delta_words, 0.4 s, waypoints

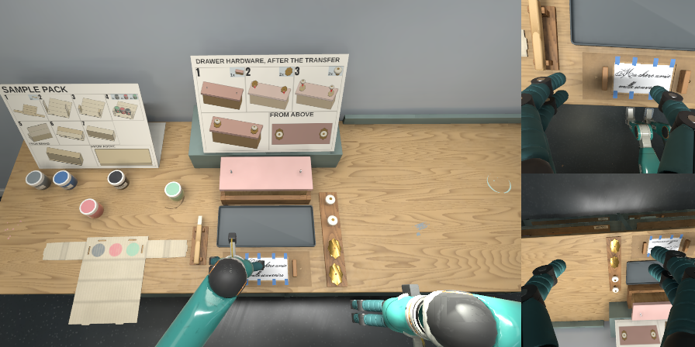R 243 643 1, 0 100 5, -100 0 0, 101, tips 0 -60 146, 12 57 147, -12 57 147. L -64 837 117, 0 97 25, 100 0 0, 100, tips 0 60 146, 12 -57 147, -12 -57 147. Base. Camera 956, 0 91 42, 100 0 0

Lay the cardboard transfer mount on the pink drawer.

R left 61 down 71 away 46 tipaway 6 close 27t500511500i500482500m500482500 L left 1 down 18 close 26t500489500i500518500m500518500
